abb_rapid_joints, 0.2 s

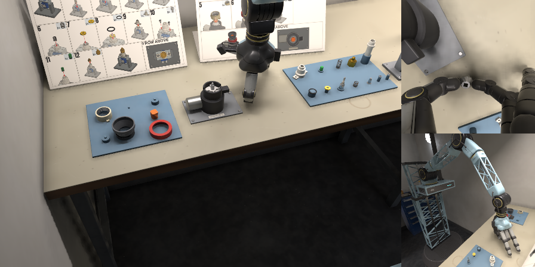R joints -8 62 -9 85 13 33 24, 821 19 10, 3 -2 -100, 86 -51 4, 22, tips 0 -28 158, 30 118 162, 0 17 160, -30 118 163. Torso joints 655. Base. Camera 87 403 693, 66 -21 -73, -30 -95 0
MoveAbsJ [-7.9,61.9,-9.1,84.7,12.8,32.7,23.6], vmax, fine, tool0;
g_MoveTo 21.8;
Set_thumb [0.0,-28.0,157.6];
Set_index [30.3,118.3,162.4];
Set_middle [0.0,17.1,159.5];
Set_ring [-30.3,117.9,162.7];
Set_torso [654.9];
Set_base [0.0,0.0,0.0];

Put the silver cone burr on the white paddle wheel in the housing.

MoveAbsJ [-7.6,59.0,-8.2,85.9,10.8,34.0,19.9], vmax, fine, tool0;
g_MoveTo 6.8;
Set_thumb [0.0,-24.0,156.4];
Set_index [30.3,112.4,167.4];
Set_middle [0.0,11.7,158.4];
Set_ring [-30.3,110.7,167.8];
Set_base [0.2,0.0,0.0];
